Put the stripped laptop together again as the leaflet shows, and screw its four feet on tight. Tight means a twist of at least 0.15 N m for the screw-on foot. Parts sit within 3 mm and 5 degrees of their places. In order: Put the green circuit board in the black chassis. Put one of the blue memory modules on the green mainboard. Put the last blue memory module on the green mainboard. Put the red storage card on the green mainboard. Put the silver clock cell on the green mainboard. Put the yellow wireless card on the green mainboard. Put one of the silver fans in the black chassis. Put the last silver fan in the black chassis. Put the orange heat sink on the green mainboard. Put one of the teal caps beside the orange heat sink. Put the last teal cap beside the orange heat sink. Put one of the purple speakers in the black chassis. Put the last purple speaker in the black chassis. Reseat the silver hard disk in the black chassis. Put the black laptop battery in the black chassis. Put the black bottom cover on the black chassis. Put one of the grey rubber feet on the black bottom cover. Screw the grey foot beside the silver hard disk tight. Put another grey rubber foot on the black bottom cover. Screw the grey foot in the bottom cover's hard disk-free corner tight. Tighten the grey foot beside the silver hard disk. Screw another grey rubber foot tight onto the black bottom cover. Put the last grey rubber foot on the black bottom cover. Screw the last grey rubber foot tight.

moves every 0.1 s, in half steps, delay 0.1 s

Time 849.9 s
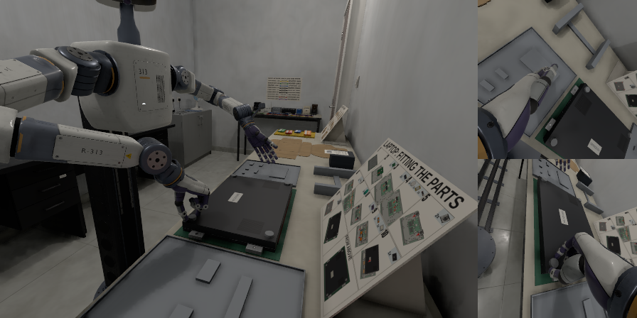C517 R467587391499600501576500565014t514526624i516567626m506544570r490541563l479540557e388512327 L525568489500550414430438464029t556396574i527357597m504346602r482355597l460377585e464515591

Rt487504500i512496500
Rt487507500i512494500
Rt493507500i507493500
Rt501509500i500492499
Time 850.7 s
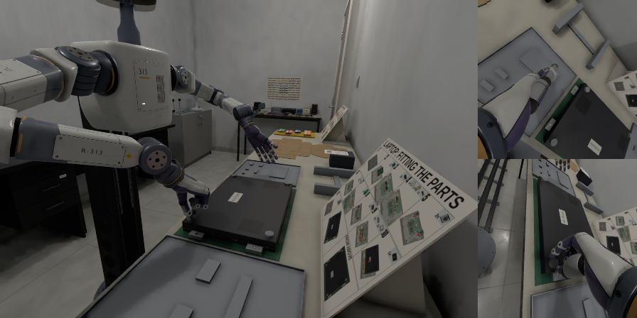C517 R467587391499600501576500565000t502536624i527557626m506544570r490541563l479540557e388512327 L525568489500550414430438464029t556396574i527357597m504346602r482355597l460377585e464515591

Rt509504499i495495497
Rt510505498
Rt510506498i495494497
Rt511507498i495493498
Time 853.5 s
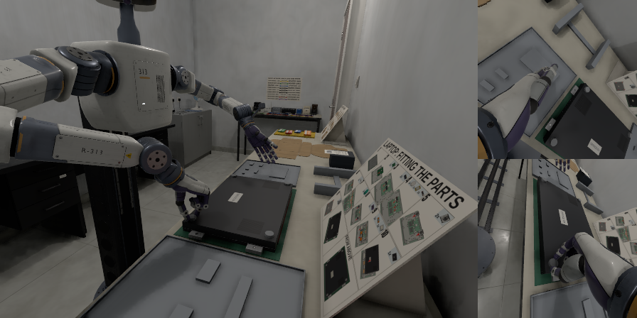C517 R467587391499600501576500565008t513530624i516563626m506544570r490541563l479540557e388512327 L525568489500550414430438464029t556396574i527357597m504346602r482355597l460377585e464515591

Rt501495500i499505500
Rt497497500i503503500
Rt491500500i509500500
Rt487504500i513496500
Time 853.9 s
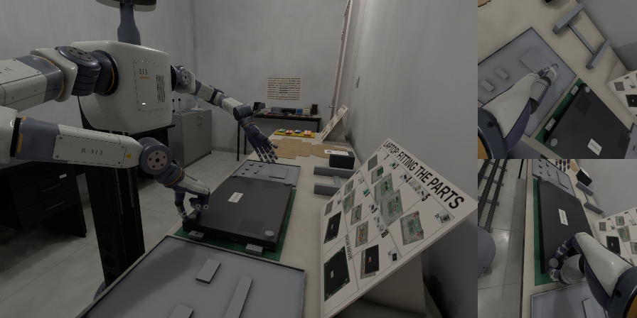C517 R467587391499600501576500565014t511526624i519567626m506544570r490541563l479541557e388512327 L525568489500550414430438464030t557396574i527357597m504346602r482355597l460377585e464515591

Rt488507500i512493500
Rt494508500i505493499
Rt502509499i498491498
Rt507510499i494490497
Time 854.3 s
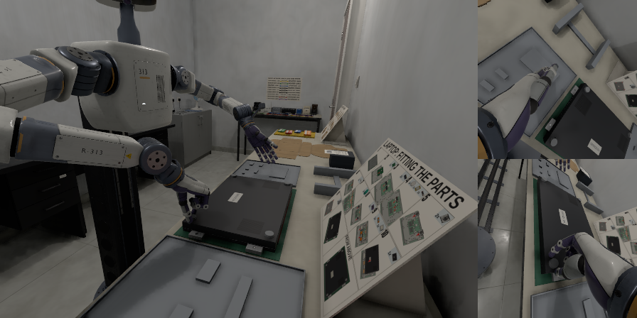C517 R467587391499600501576500565001t500535624i529558625m506544570r490541563l479541557e388512327 L525568489500550414430438464030t556396574i527357597m504346602r482355597l460377585e464515591

Rt509507499
hold
Rt508504499i496495498
Rt509504499
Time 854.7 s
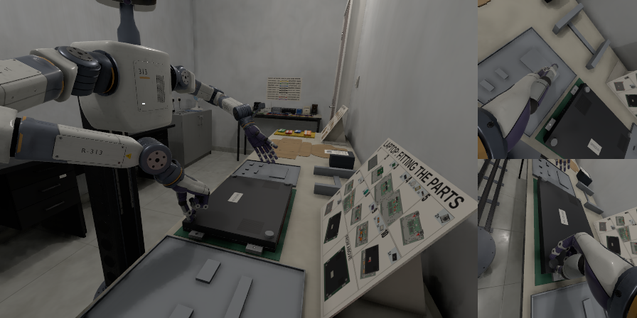C517 R467587391499600501576500565000t504536624i526557625m506544570r490541563l479541557e388512327 L525568489500550414430438464030t556396574i527357597m504346602r482355597l460377585e464515591

Rt510504499i495496498
Rt510505499i495495498
Rt510506498i494495498
Rt510507498i495494498
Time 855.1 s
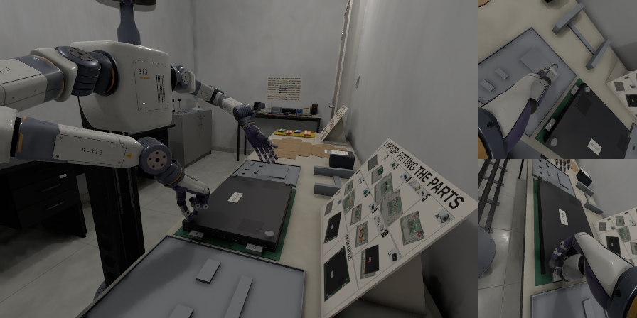C517 R467587391499600501576500565004t508533624i521560626m506544570r490541563l479541557e388512327 L525568489500550414430438464030t556396574i527357597m504346602r482355597l460377585e464515591

Rt510507498i496493498
Rt506498500i497502500
Rt505495500i498504500
Rt504493500i499506500
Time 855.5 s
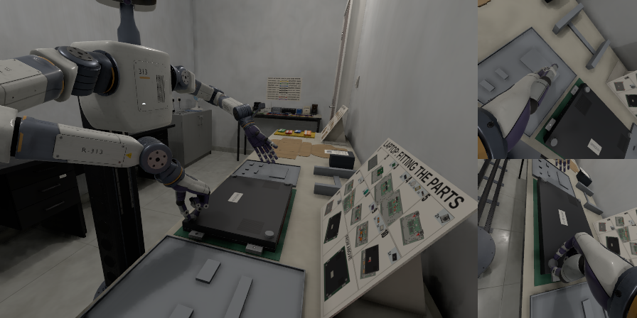C517 R467587391499600501576500565009t513530624i516563626m506544570r490541563l479541557e388512327 L525568489500550414430438464030t556396574i527357597m504346602r482355597l460377585e464515591

Rt500495500i501504500
Rt493499500i507502500
Rt488503500i512497500
Rt487507500i513494500
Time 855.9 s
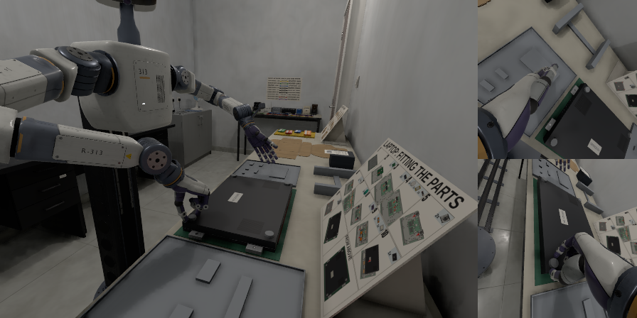C517 R467587391499600501576500565014t508526624i523566626m506544570r490541563l479541557e388512327 L525568489500550414430438464030t556396574i527357597m504346602r482355597l460377585e464515591

Rt492508500i508493500
Rt499509500i501492499
Rt505510499i495490498
Rt508510499i494490497
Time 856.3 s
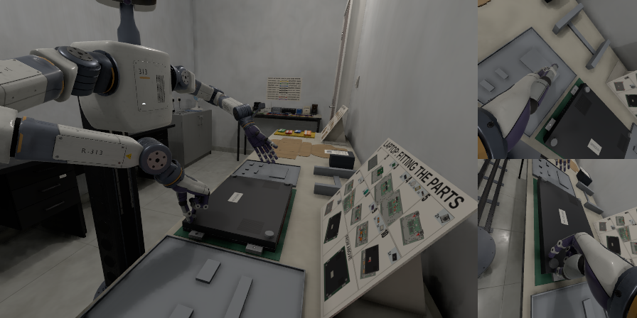C517 R467587391499600501576500565000t501536624i528557625m506544570r490541563l479541557e388512327 L525568489500550414430438464030t556396574i527357597m504346602r482355597l460377585e464515591

Rt509505499i496494498
Ri496494498
Rt509505499i496495498
Rt510505499i495495498
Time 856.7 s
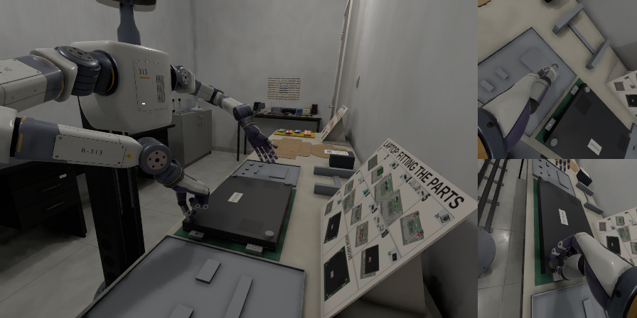C517 R467587391499600501576500565001t503535624i526558626m506544570r490541563l479541557e388512327 L525568489500550414430438464030t556396574i527357597m504346602r482355597l460377585e464515591

Rt510505498i494495497
Rt511506498i494494497
Rt512506498i495493497
Rt511506499i496493498
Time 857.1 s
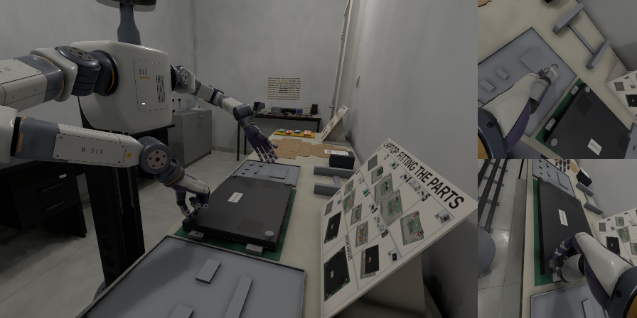C517 R467587391499600501576500565003t508534623i519559625m506544570r490541563l479541557e388512327 L525568489500550414430438464030t556396574i527357597m504346602r482355597l460377585e464515591

Rt510506498
Rt505494501i497505501
Rt502490502i498509501
Rt501489502i499510501
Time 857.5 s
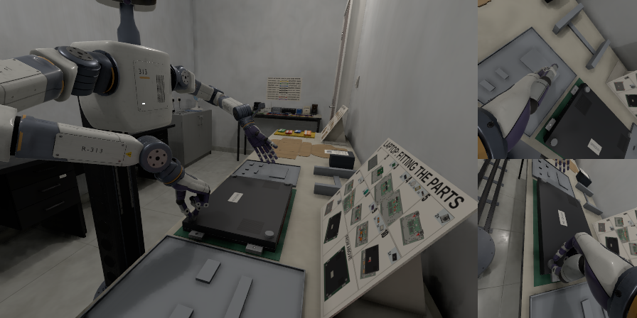C517 R467586391499600501576500565003t514535622i516562625m506544570r490541563l479541557e388512327 L525568489500550414430438464030t556396574i527357597m504346602r482355597l460377585e464515591

Rt496490502i504505500
Rt491493502i510500500
Rt487497502i513495500
Rt486499501i511494500
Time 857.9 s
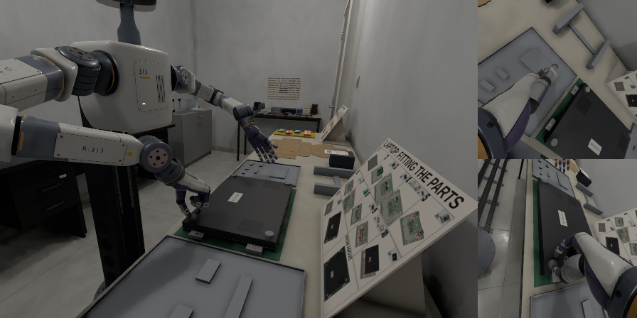C517 R467586392499600501576500565004t510535623i525565626m506544570r490541563l479541557e388512327 L524568489500550414430438464030t556396574i527357597m504346602r482355597l460377585e464515591

Rt491501501i504492500
Rt500505500i497491499
Rt508509499i494489497
Rt509506500i495492498
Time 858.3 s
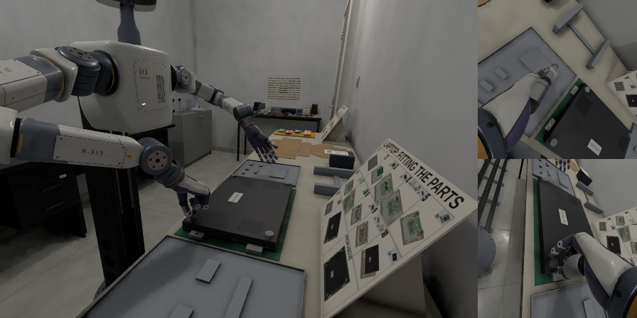C517 R467587391499600501576500565000t502537624i528556625m506544570r490541563l479541557e388512327 L525568489500550414430438464030t556396574i527357597m504346602r482355597l460377585e464515591

Ri496495498
Rt508504499i496495498
Rt509504499i496495498
Rt510504498i495495497
